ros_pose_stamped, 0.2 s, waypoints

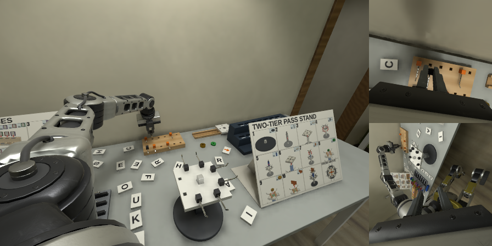R 304 -108 1131, -17 68 -71, 18 -68 -71, 36. L 419 701 847, 16 28 -95, 91 -41 3, 13. Base. Head 48 29. Camera 101 68 1276, 58 65 -49, 74 -67 0
right_pose: {position: {x: 0.3041, y: -0.1076, z: 1.1314}, orientation: {x: -0.917, y: -0.117, z: 0.047, w: 0.380}}
right_gripper: {position: 0.0359}
left_pose: {position: {x: 0.4190, y: 0.7010, z: 0.8468}, orientation: {x: -0.827, y: -0.537, z: -0.147, w: 0.076}}
left_gripper: {position: 0.0128}
base: {forward: 0.0000, left: 0.0000, turn_left: 0.000}
head: {pan: 0.839, tilt: 0.507}

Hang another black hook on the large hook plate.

right_pose: {position: {x: 0.3039, y: -0.1076, z: 1.1314}, orientation: {x: -0.916, y: -0.116, z: 0.046, w: 0.380}}
left_pose: {position: {x: 0.3943, y: 0.6829, z: 0.8854}, orientation: {x: -0.834, y: -0.532, z: -0.146, w: 0.021}}
left_gripper: {position: 0.0000}
base: {forward: 0.0002, left: -0.0001, turn_left: 0.000}
